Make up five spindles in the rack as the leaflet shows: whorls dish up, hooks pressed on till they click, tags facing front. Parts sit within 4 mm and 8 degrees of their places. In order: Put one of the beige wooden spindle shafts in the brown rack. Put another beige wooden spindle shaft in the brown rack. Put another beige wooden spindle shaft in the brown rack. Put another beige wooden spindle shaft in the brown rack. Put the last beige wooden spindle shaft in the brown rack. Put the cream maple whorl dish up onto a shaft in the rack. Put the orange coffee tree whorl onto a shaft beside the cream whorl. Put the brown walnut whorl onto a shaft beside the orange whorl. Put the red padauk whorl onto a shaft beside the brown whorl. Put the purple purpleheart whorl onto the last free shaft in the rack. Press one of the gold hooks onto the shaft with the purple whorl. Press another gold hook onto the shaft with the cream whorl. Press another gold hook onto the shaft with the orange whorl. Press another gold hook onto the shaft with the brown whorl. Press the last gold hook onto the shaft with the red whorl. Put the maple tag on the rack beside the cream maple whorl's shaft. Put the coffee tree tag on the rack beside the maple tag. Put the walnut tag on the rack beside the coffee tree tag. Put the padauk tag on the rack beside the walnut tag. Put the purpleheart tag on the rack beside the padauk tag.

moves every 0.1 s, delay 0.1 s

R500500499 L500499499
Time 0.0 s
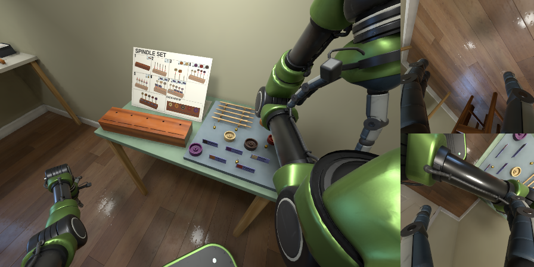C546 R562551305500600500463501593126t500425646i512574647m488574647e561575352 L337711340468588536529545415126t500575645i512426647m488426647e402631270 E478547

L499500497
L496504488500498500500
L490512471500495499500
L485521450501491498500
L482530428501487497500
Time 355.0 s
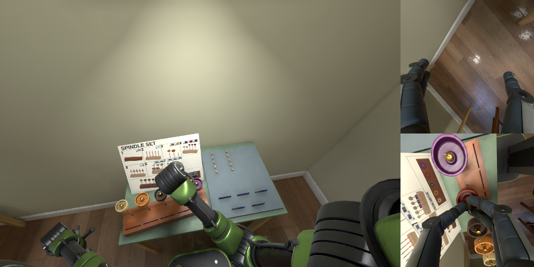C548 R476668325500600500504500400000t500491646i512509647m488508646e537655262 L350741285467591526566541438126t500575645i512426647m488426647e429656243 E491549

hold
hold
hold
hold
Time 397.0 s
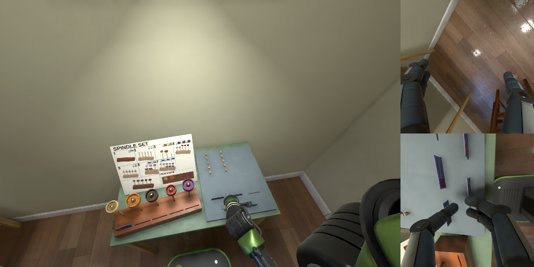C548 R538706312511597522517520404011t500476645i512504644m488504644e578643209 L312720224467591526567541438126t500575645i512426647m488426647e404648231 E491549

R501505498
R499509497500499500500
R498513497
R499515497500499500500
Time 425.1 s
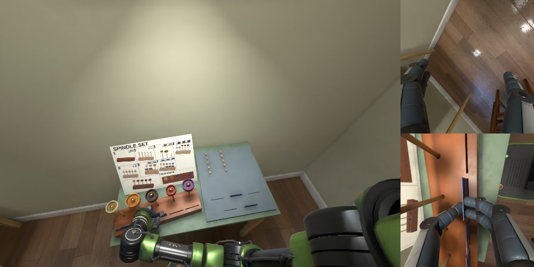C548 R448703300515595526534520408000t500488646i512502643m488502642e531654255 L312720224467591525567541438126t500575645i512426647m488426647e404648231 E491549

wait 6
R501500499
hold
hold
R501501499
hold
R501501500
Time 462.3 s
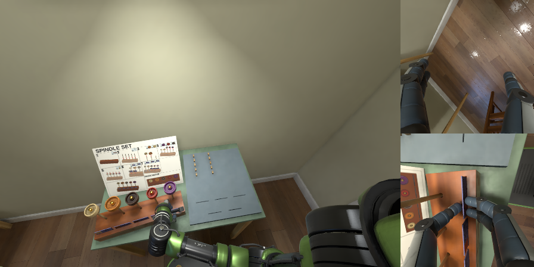C549 R466708307510594533533528410006t500481645i512505644m488504644e550660252 L313723223467591525567541439126t500575645i512426647m488426647e404651230 E491549

hold
Rt500498500
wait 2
R501498500
R501497500
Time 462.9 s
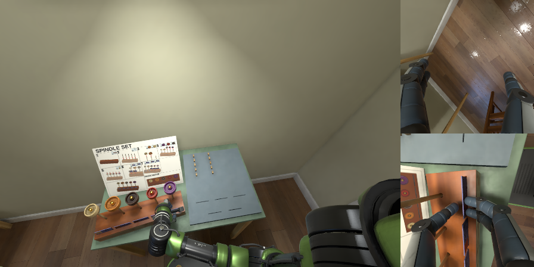C549 R466708307510594533533528410011t500476646i512504644m488504644e550660252 L313723223467591525567541439126t500575645i512426647m488426647e404651230 E491549

R501494500501500501500
R502492499502500501500
R502489498504500501500
R502488497505500501500
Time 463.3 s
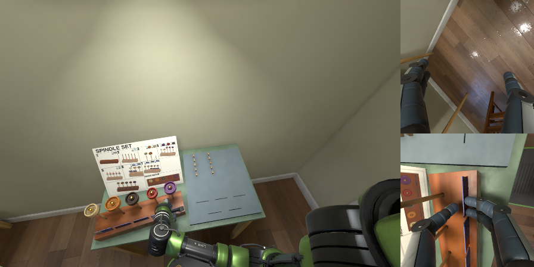C549 R466707307509593534533529410011t500476646i512504644m488504644e551660252 L313723223467591525567541439126t500575645i512426647m488426647e404651230 E491549

R502488496505500502500
R505489494
R509490491502500501500
R513492488
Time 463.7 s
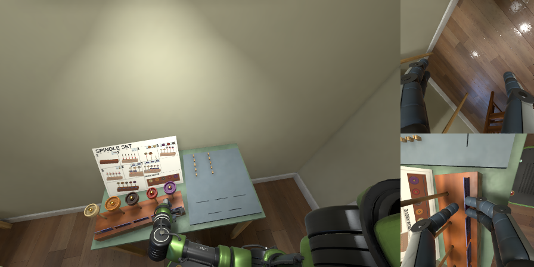C549 R466703306508592539533535412011t500476646i512504644m488504644e552660252 L313723223467591525567541439126t500575645i512426647m488426647e404651230 E491549

R520492487
R526492487500501500500
R530491486499502500500
R528491487498504500500
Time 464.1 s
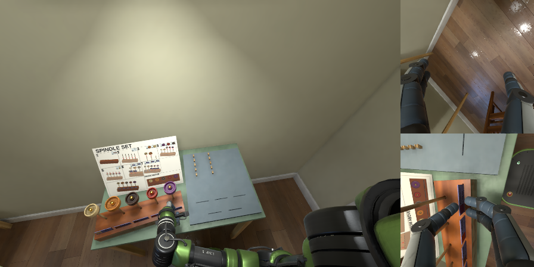C549 R472700302508591540532535412011t500476646i512504644m488504644e559660251 L313723223467591525567541439126t500575645i512426647m488426647e404651230 E491549

R520493491
hold
hold
hold
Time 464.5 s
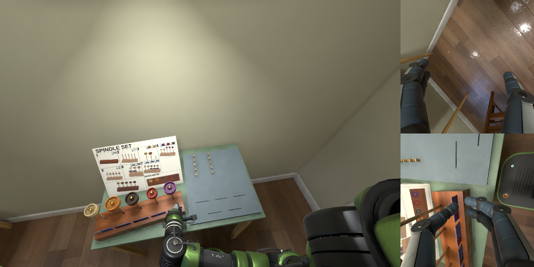C549 R479698299509592538529534411011t500476646i512504644m488504644e565659250 L312723223467591525567542439126t500575645i512426647m488426647e404651230 E491549

R503498498t500503500i500516503m500516503
R506497496t500494500i500524503m500524503
R512495494499501501500t500486500i500530502m500530502
R517493492t500477500i500529500m500529500
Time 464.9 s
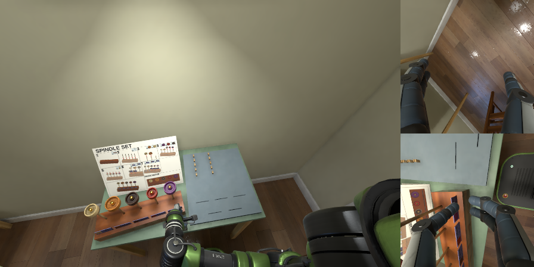C549 R480697298509592538529534411023t500476646i512516646m488516646e566659250 L312723223467591525567541439126t500575645i512426647m488426647e404651230 E491549

R522491491498501501500t500474500i500529500m500529500
R526489490498501501500t500473499i500528499m500529499
R527488489498502501500t500474499i500526499m500526499
R527487488498502501500t500479499i500522499m500522499
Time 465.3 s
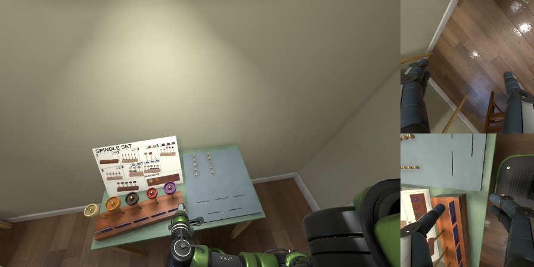C549 R486695296508593536528532410087t500447646i512551647m488551647e572658250 L312723223467591525567541439126t500575645i512426647m488426647e404651230 E491549

R527487488498502501500t500487500
R527488489497502501500t500494500i500507500m500507500
R527488489t500498500
R527489489498502500500
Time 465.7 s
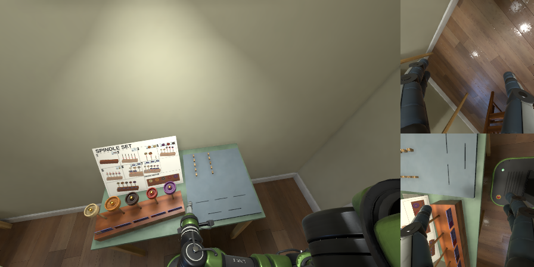C549 R495690292508594533525531408126t500426646i512574646m488574646e581656249 L312723223467591525567541439126t500575645i512426647m488426647e404651230 E491549

R525489490498502500500
R522490491498502500500
R516493493
R511496495499501500500
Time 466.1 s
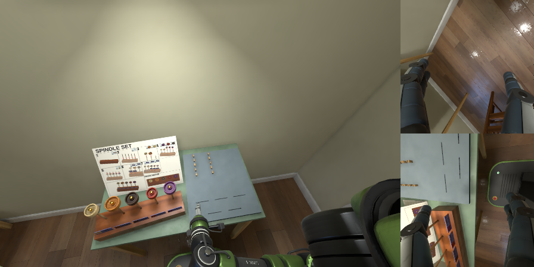C549 R503686288508595531523528407126t500425646i512574647m488574647e588653250 L312723223467591525567541439126t500575645i512426647m488426647e404650230 E491549

hold
hold
hold
hold
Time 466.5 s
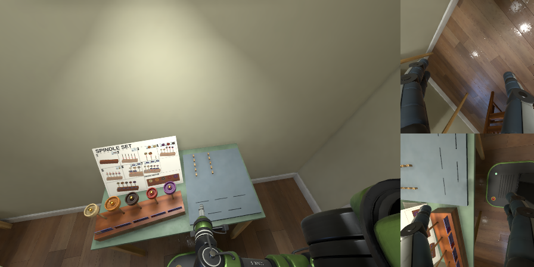C549 R506685287508595530523528407126t500425646i512574647m488574647e590652250 L312723223467591525567541439126t500575645i512426647m488426647e404650230 E491549

hold
hold
hold
hold
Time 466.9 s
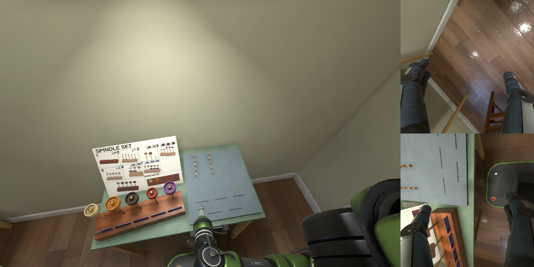C549 R506685287508595530523528407126t500425646i512574647m488574647e590652250 L312723223467591525567541439126t500575645i512426647m488426647e404650230 E491549

hold
hold
hold
hold
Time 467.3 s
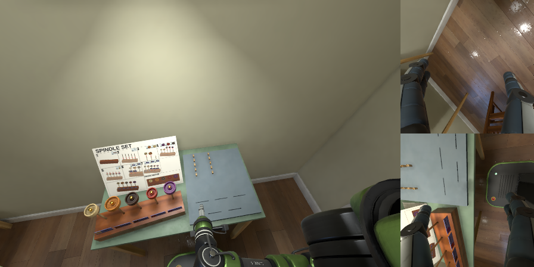C549 R506686287508595530523528407126t500425646i512574647m488574647e590652250 L312723223467591525567541439126t500575645i512426647m488426647e404650230 E491549

done
